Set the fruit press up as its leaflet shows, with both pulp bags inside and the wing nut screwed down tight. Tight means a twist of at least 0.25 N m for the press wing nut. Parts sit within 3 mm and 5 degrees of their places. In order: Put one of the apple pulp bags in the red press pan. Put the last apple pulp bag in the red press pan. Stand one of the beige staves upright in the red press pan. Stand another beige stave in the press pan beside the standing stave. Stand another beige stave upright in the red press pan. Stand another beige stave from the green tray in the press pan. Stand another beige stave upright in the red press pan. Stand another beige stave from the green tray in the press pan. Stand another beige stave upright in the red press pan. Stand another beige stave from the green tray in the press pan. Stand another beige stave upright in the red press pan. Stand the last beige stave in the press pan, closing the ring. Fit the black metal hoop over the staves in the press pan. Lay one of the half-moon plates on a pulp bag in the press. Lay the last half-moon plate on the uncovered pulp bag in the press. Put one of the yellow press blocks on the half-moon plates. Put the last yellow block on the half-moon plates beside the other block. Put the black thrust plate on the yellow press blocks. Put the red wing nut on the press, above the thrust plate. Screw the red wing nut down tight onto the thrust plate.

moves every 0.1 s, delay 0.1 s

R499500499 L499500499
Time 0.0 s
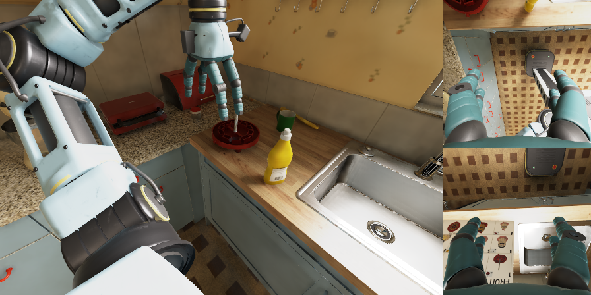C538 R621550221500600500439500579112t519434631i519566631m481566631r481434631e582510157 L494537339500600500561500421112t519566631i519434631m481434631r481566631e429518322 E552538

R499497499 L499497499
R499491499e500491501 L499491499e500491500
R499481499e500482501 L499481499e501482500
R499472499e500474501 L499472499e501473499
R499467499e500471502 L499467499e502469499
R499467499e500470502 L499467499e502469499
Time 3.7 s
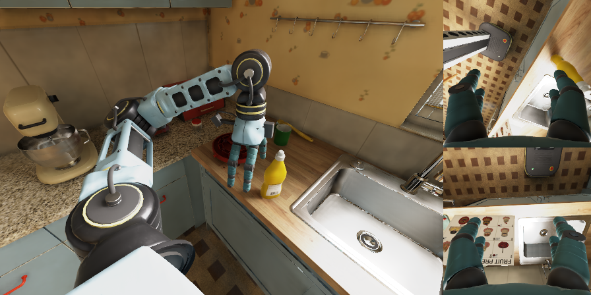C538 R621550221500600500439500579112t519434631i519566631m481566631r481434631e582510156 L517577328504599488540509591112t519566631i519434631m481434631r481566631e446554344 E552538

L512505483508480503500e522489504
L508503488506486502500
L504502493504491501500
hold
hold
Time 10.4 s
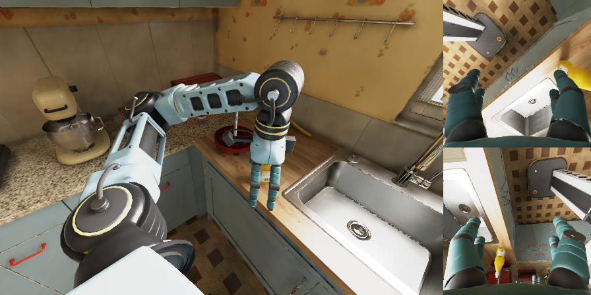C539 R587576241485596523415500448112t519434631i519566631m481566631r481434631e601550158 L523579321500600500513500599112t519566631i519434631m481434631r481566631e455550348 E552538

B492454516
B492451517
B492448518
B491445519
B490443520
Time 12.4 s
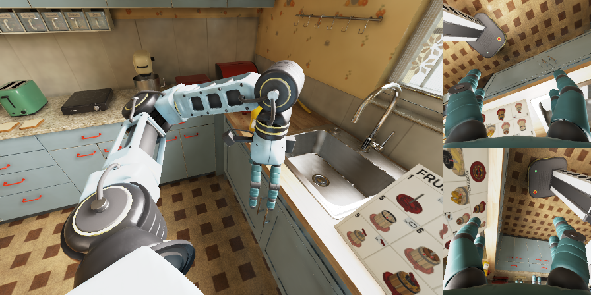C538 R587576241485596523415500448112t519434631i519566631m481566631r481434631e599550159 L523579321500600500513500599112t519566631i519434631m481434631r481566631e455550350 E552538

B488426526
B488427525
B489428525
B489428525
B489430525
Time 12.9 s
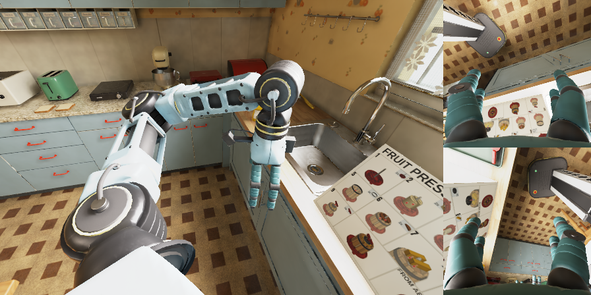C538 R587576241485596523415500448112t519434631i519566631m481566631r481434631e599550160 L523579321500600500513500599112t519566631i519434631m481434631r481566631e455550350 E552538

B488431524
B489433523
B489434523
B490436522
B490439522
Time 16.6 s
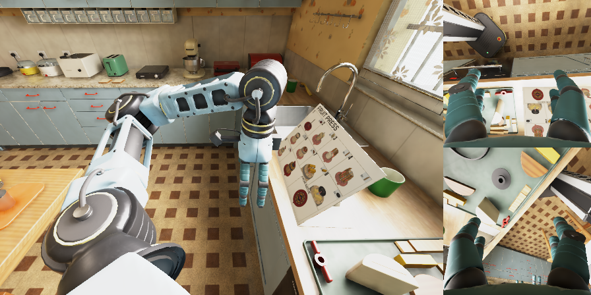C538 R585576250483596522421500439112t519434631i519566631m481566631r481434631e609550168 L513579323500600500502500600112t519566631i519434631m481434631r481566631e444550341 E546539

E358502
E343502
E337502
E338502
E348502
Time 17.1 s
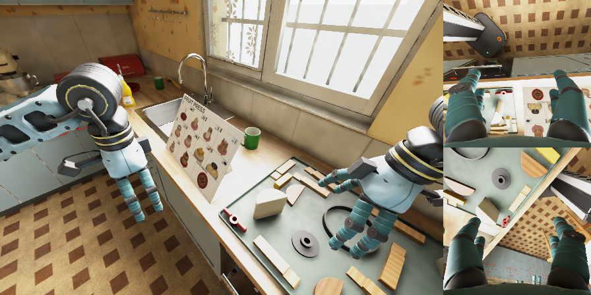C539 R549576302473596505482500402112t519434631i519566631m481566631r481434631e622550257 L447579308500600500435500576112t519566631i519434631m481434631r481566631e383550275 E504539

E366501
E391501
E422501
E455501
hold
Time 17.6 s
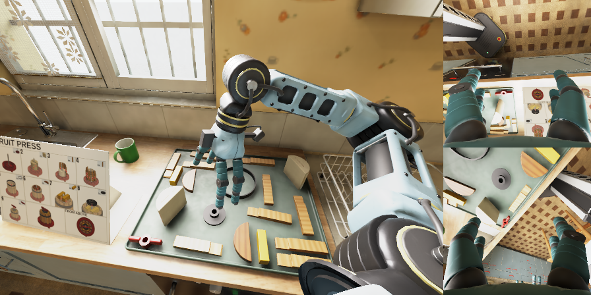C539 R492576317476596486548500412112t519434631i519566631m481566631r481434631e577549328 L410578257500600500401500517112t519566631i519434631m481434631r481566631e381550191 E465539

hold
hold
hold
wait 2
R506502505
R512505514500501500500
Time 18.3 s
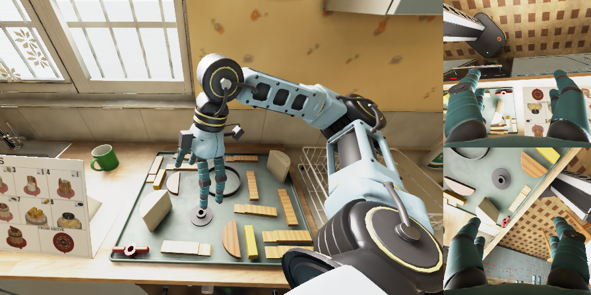C540 R486576316477596485554500416112t519434631i519566631m481566631r481434631e570549333 L408578250500600500400500510112t519566631i519434631m481434631r481566631e384550182 E461540

R524511529500502500500
R535517543
R545521556500503500500
R551524564501504500500
R554526567501504500500
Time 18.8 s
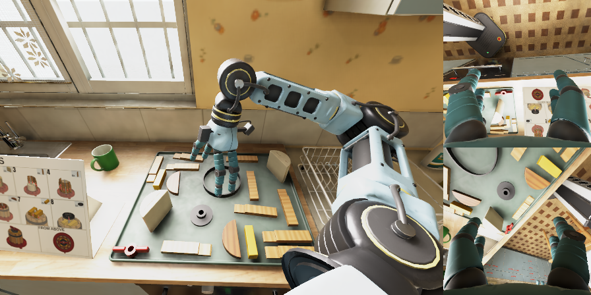C540 R495581328476596484553499415112t519434631i519566631m481566631r481434631e580552328 L408578250500600500400500510112t519566631i519434631m481434631r481566631e384550182 E461540

R556527568501504499500
R559528566501504499500
R562528563502504499500
R566529557502504499500
R570530552502504499500
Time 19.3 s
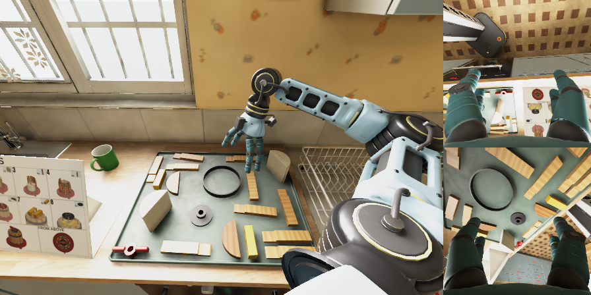C540 R517591355475596485548499413112t519434631i519566631m481566631r481434631e591553319 L408578250500600500400500510112t519566631i519434631m481434631r481566631e384550182 E461540

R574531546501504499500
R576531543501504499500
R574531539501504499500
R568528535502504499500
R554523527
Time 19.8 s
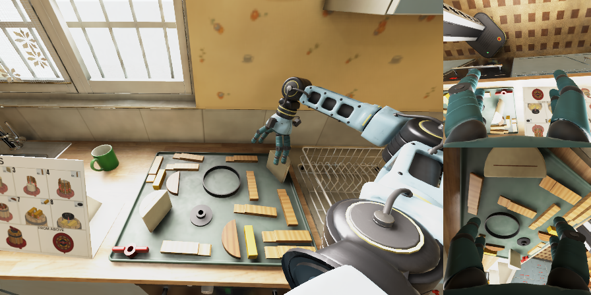C540 R545604375474596486544499410112t519434631i519566631m481566631r481434631e595553315 L408578250500600500400500510112t519566631i519434631m481434631r481566631e384550182 E461540

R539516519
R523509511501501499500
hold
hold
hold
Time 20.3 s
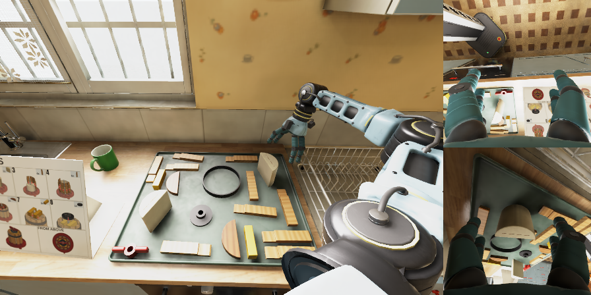C540 R560610383474596488542500409112t519434631i519566631m481566631r481434631e594553315 L408578250500600500400500510112t519566631i519434631m481434631r481566631e384550182 E461540

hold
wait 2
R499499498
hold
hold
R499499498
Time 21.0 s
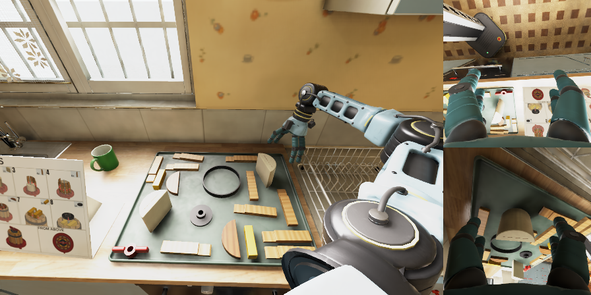C540 R560610383475596488542500409112t519434631i519566631m481566631r481434631e595553315 L408578250500600500400500510112t519566631i519434631m481434631r481566631e384550182 E461540

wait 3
R493498496500502500500
R485498492501504500500
R471498486501508500500
R460498481501511500500
R460497481500511501500
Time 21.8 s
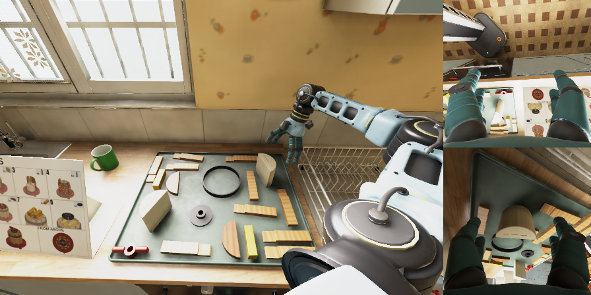C540 R556610381475596490538500408112t519434631i519566631m481566631r481434631e595553314 L408578250500600500400500510112t519566631i519434631m481434631r481566631e384550182 E461540

R467497484500509501500
R479498490
hold
hold
hold
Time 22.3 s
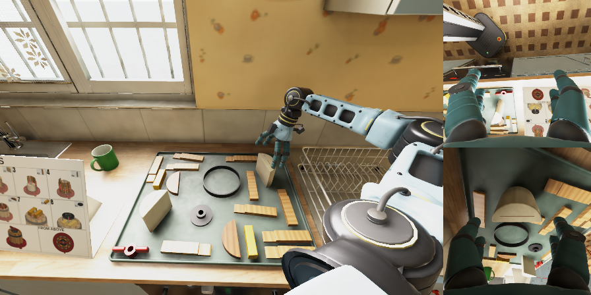C540 R544610376474596493528501404112t519434631i519566631m481566631r481434631e597552313 L408578250500600500400500510112t519566631i519434631m481434631r481566631e384550182 E461540

hold
R500508498
R499517498499501500500
R499526498
R499530499
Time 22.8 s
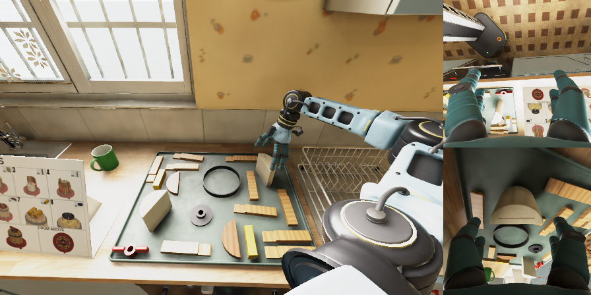C540 R544613376473596492527500404112t519434631i519566631m481566631r481434631e596552313 L408578250500600500400500510112t519566631i519434631m481434631r481566631e384550182 E461540

R499530499
R500526498
R500517498
hold
hold
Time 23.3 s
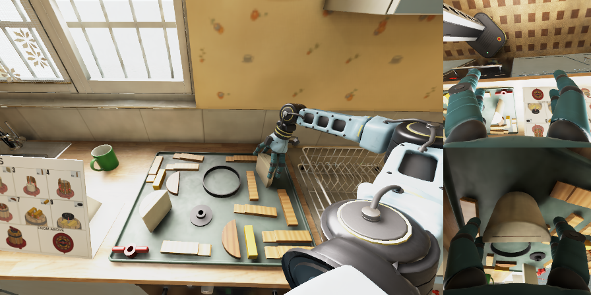C540 R544623376473596492527499404112t519434631i519566631m481566631r481434631e595553315 L408578250500600500400500510112t519566631i519434631m481434631r481566631e384550182 E461540

hold
hold
Rt500512500i500488500m500488500r500512500
hold
Rt500511499i500489499m500489499r500503500
Rt500510499i500490499m500504499r500495500
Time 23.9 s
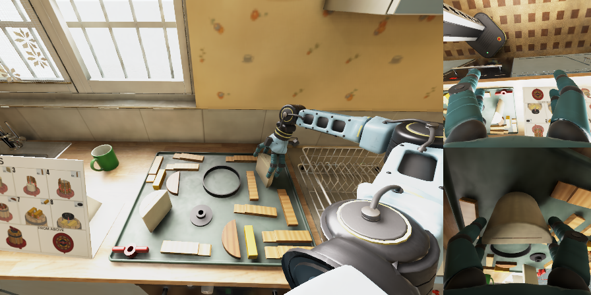C540 R544624376473596492527500404095t519445631i519556632m481558631r481441631e595554315 L408578250500600500400500510112t519566631i519434631m481434631r481566631e384550182 E461540

Rt500508500i500489500m500506500
Rt500501501i500499501m500497501r500504501
Rt500510501i500484502m500474502r500522503
Rt500523500i500466499m500460500r500539502
Rt500531498i500454494m500454496r500546499
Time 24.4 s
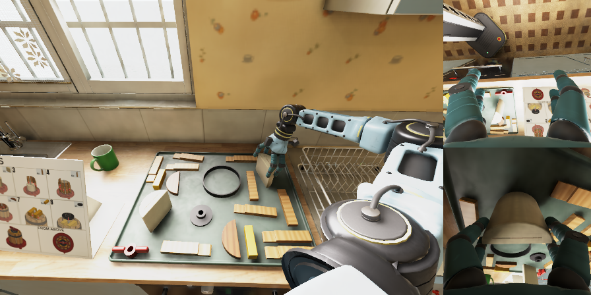C540 R544624376473596492527500404086t519449631i519551632m481553632r481442632e595554315 L408578250500600500400500510112t519566631i519434631m481434631r481566631e384550182 E461540

Rt500530497i500452492m500467496
Ri500451492m500484498r500536498
Rt499527498i500451491m500494499r500512499
Rt498521500i500466497m500504501r500488501
Rt498514501i500476500m500514501r500476500
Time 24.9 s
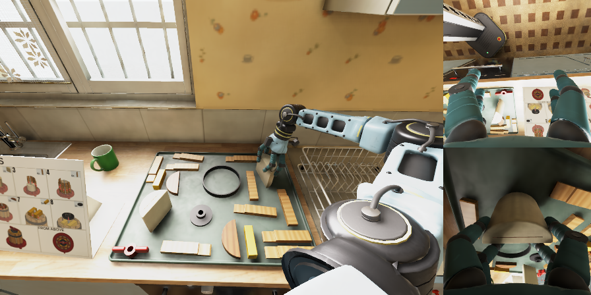C540 R544624376474596492527500404083t520451631i519551632m481530632r481472633e595554315 L408578250500600500400500510112t519566631i519434631m481434631r481566631e384550182 E461540

Rt498509501i500483501m500519500r500476499
Rt498508501i500486501m500519500r500478498
Rt499515501i501474500m501516500r501485499
Rt499525499i501461496m501496500r501505500
Rt499532497i501451491m501482497r501519498
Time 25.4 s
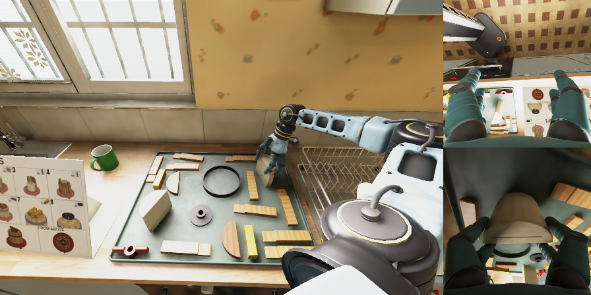C540 R544624376474596492527499404085t520450631i519551632m481538633r481458634e595554315 L408578250500600500400500510112t519566631i519434631m481434631r481566631e384550182 E461540

Ri501450491m501481497r501519498
R500499499t498530497i501452491m501484497r501516498
R500492499t498528498i501456493m501486498r501513499
R499482499t498526499i501458495m501490499r501508500
R496465497t499523499i501463496m501496500r501502500
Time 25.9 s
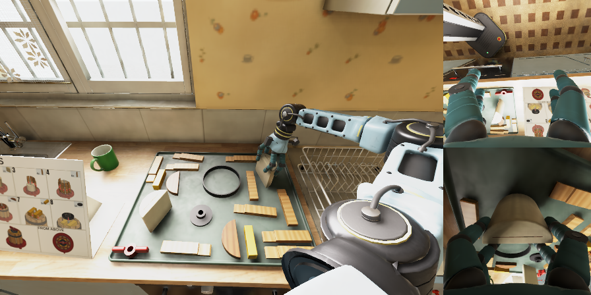C540 R544623376474596492527499404083t520451631i519551632m481532632r481466634e595553315 L408578250500600500400500510112t519566631i519434631m481434631r481566631e384550182 E461540

R492450493t499518500i501470498m501509501r501491500
R476444483t499514501i501476500m501516501r501485500
R459446472t499511501i501480501m501518500r501484500
R443451463t499513501i501478500m501512500r501487500
R435455458t499525499i501461496m501492499r501506500
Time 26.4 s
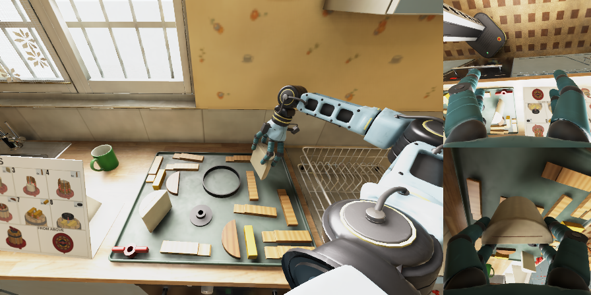C540 R535605371473596493526500404084t519450631i519550632m481540633r481457634e596552313 L408578250500600500400500510112t519566631i519434631m481434631r481566631e384550182 E461540

R432458453t499531497i501453492m501476497r501521498
R433459448t499531497i501452491m501476497r501522498
R437460443t499535494i501448486m501481495r501521495
R441461438t499528497i501457492m501498499r501508498
R445462434t499521498i501467496m501516501r501490499e469501526 Le501500500
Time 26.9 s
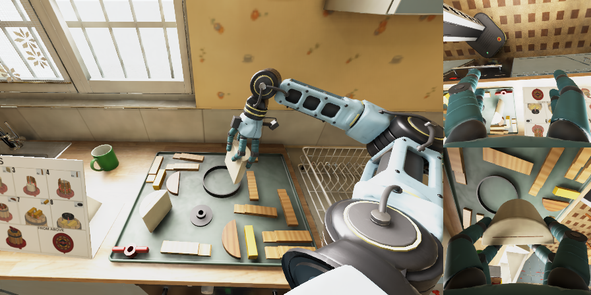C540 R510589352474596493526500404080t519453631i519550632m481520630r481473632e591553319 L408578250500600500400500510112t519566631i519434631m481434631r481566631e384549182 E461540

R448463432t499514500i501475499m501523502r501482501e464498528
R451465433t499510500i501481499m501521501r501481500e457495529
R455467437t500509501i501485500m501515500r500482500e454493528
R464474449t500513500i501475499m501506500r501489499
R475481463t500523499i501465497m501489500r501502500
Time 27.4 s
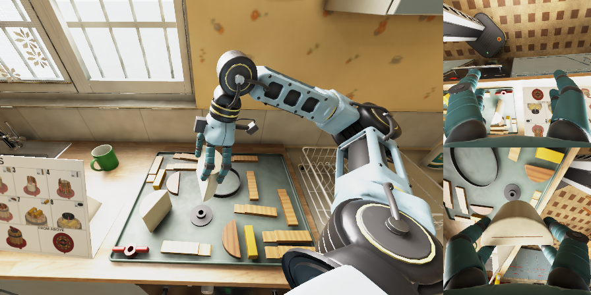C540 R490576327474596493526500404082t519451631i519549631m481542632r481459633e577553330 L408578250500600500400500510112t519566631i519434631m481434631r481566631e384549182 E461540

R486488478t499533496i501452490m501472496r501522498
Rt499534495i501451489m501472495r501525497
Rt499537493i501447485m501479494r501524495
Rt499528497i501459492m501502500r501506498
Rt499520499i501469497m501520503r501487501
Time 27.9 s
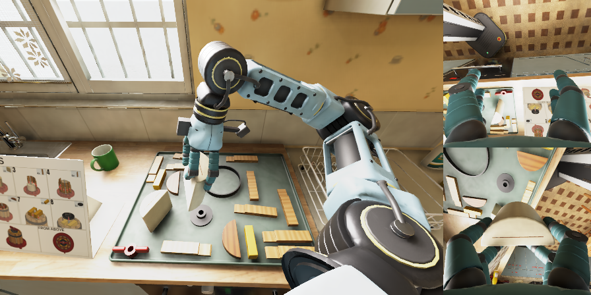C540 R485572320473596492527500404078t519454631i519548631m481518628r481476630e568551334 L408578250500600500400500510112t519566631i519434631m481434631r481566631e384549182 E461540

Rt499515500i501476499m501522504r501481502
Rt500512500i501480499m501519502r501481501
Rt500510500i501484500m501513500r500483500
Ri501484500m501508500
R502499499t499518500i501470498m501501500r501495500
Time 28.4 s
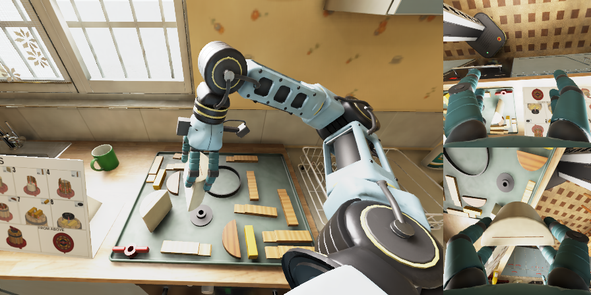C540 R485572320473596492527500404080t519453631i519549631m481538632r481460632e568551334 L408578250500600500400500510112t519566631i519434631m481434631r481566631e384549182 E461540

Rt499525498i501460494m501488499r501510499
R501499498t499534494i501448487m501474494r501525496
Ri501448487m501475495r501525496
Rt499528497i501457492m502488498r501514498
Rt499521499i502467496m502511502r501493501
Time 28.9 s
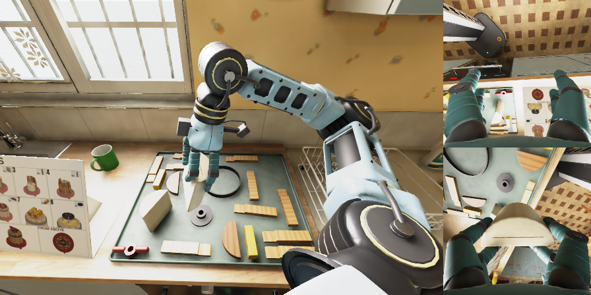C540 R485572320473596492527500404077t519455630i519548631m481521629r481474630e569551334 L408578250500600500400500510112t519566631i519434631m481434631r481566631e384549182 E461540

Rt499514500i502477499m501520502r501482501 B501502501
Rt499511500i501482500m501520502r500481501 B503507504
Rt499509500i501486500m501517501r500482500 B506516508
Rt499508500i501488500m501512500 B510525512
Rt499512500i502480500m501507500r501492500 B514533516
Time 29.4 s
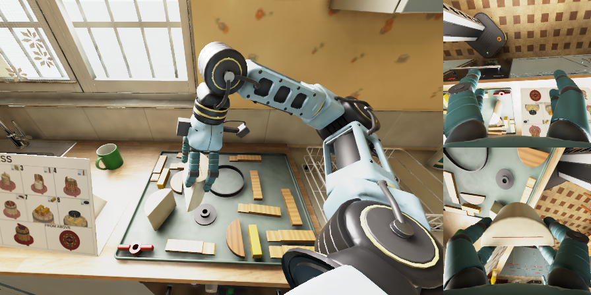C540 R484572320473596492527500404080t519453631i519549631m481535631r481462632e567551333 L407578250500600499400500510112t519566631i519434631m481434631r481566631e383549181 E461540

Rt500520499i502468497m502497500r501500500 B517540520
Rt500527497i502458493m502485498r501513499 B519546523
Rt500529496i502456491m502482497r501516498 B520552526
Rt499525498i502463495m502487498r501513499 B522557529
Rt499521499i502468497m502497500r501502500 B524562531
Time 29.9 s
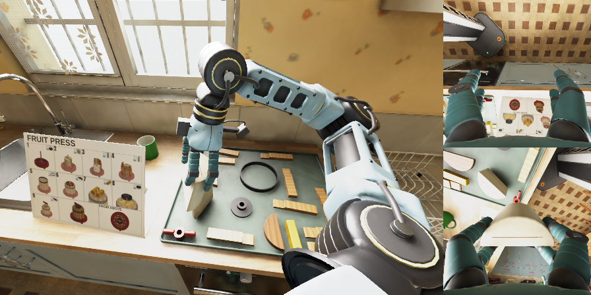C540 R485572320473596492527499404077t520454630i519547631m481531631r481466631e572551334 L408578250500600500400500510112t519566631i519434631m481434631r481566631e387549183 E461540

R499498497t499516500i502476499m502509501r501490501 B525565532
Rt499513501i502481500m502511501r501488501 B526566533
Rt499510500i502485500m501511500r501487500 B526566534
Rt499510500i502486500m501510500 B526566533
Rt499515499i502478499m502507500r501494499 B525565532
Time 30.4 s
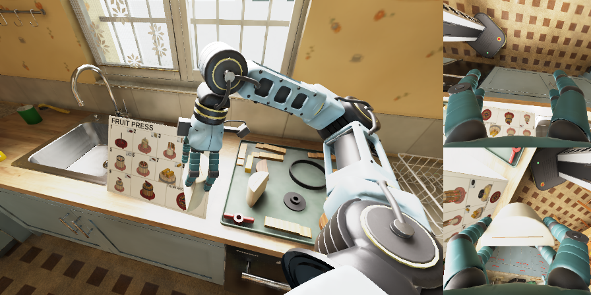C540 R485572320473596492527499404079t519454631i519549631m481534631r481461632e574551334 L408578250500600500400500510112t519566631i519434631m481434631r481566631e388549184 E461540

Rt499522499i502465496m502498500r501503500 B524562530
Rt499524498i502460494m502493499r501509499 B522557529
Rt499520499i502468497m502494500r501507500 B521552526
Rt499519499i502470498m502497500r501503500 B519546523
Rt499517499i502473498m502501500r501499500 B516540520
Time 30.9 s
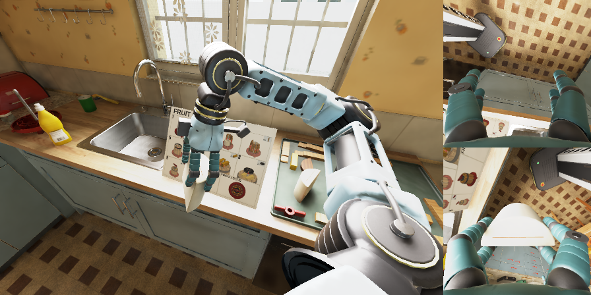C540 R485572320474596492527500404077t519455631i519548631m481534631r481463632e573551335 L408578250500600500400500510112t519566631i519434631m481434631r481566631e388549184 E461540

Rt499515500i502475499m502503500r501497500 B513532517
Ri502476499m502504500r501496500 B510524512
Rt499514500i502476499m502504500r501497500 B507516508
Rt499516499i502474498m502501500r501500500
Rt499518499i502471498m502498500r501502500 B502502501
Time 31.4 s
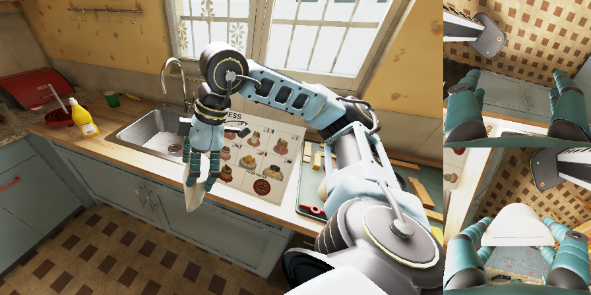C540 R486572320473596492527500404078t519454631i519548631m481535631r481461632e571551334 L409578250500600500400500510112t519566631i519434631m481434631r481566631e386549183 E461540

Ri502471498m502498500r501503500 B504501500
Ri502472498m502499500r501501500 B508503500
Rt499517499i502473498m502500500r501500500 B512505500
Rt499516499i502474498m502501500r501499499 B516507500
Ri502474498m502502500r501498499 B519508500
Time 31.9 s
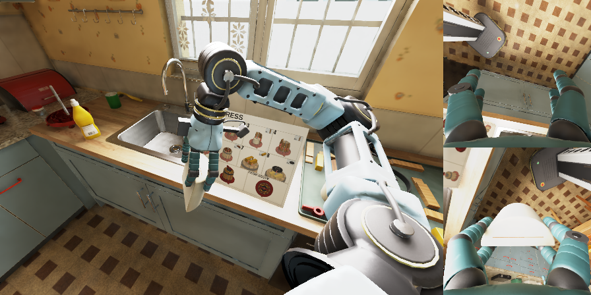C540 R485572320473596492527500404078t519455631i519548631m481534631r481462632e567551334 L407578250500600500400500510112t519566631i519434631m481434631r481566631e383549182 E461540

Ri502475499m502502500r501498500 B523509499
Rt499515500i502476499m502503500r501498500 B527510499
Ri502476499m503503500r501497500 B530512500
Ri502476499m503503500r501498500 B533513500
Ri503475499m503502500r502498500 B536514500
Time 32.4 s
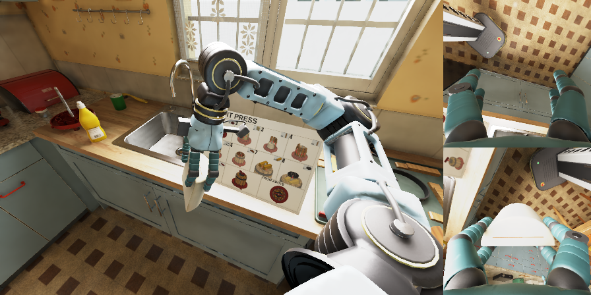C540 R485572320473596492527500404078t519454631i519548631m481535631r481461632e569551333 L408578250500600500400500510112t519566631i519434631m481434631r481566631e385549181 E461540

Rt499516499i503474498m503501500r502499500 B539516499
Ri503474498m503500500r502500500 B542517499
Ri503474498m503501500r502500500 B546518499
Ri503474498m503501500r502499500 B548519500
Ri503475499m503502500r502498500 B550520500
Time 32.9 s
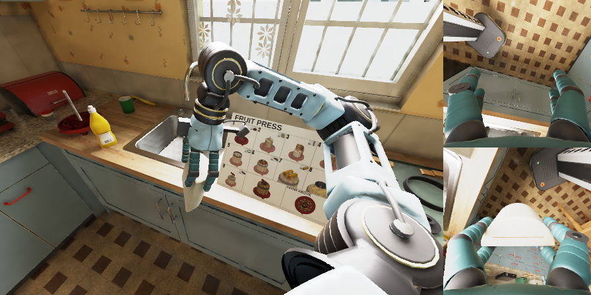C540 R485572320473596492527500404078t519455631i519548631m481534631r481462632e570551333 L408578250500600500400500510112t519566631i519434631m481434631r481566631e386549181 E461540

Rt499515500i503475499m503502500r502498500 B553521500
Ri503476499m503503500r502498500 B555521499
Ri503476499m503503500r502498500 B557522499
Rt499516499i503474499m503502500r502499500 B558523499
Ri503474498m503501500r502500500 B560524500
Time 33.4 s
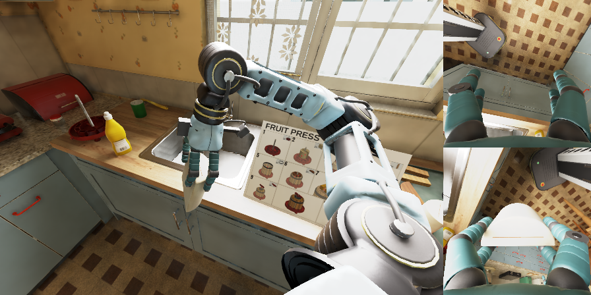C540 R485572320473596492527500404078t519454631i519548631m481535631r481461632e571551333 L408578250500600500400500510112t519566631i519434631m481434631r481566631e387549181 E461540

Ri503473498m503500500r502500500 B561524500
Ri503474498m503501500r502499500 B562525499
Ri503475499m503502500r502499500 B563525499
Ri503475499m503502500r502499500 B564525499
Rt499515500i503475499m503503500r502499500 B565525500
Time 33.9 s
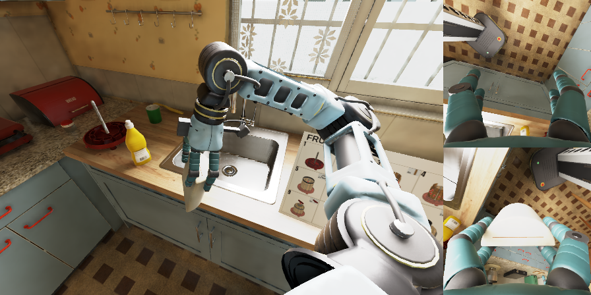C540 R485572320473596492527500404078t519455631i519548631m481535631r481462632e572551332 L408578250500600500400500510112t519566631i519434631m481434631r481566631e388549180 E461540

Ri503476499m503503500r502499500 B565526499
Ri503476499m503503500r502499500 B565526499
Ri503475499m503501500r502499500 B564526499
Rt499516499i503474498m503501500r502500500 B564525500
Ri503473498m503500500r502500500 B563525500
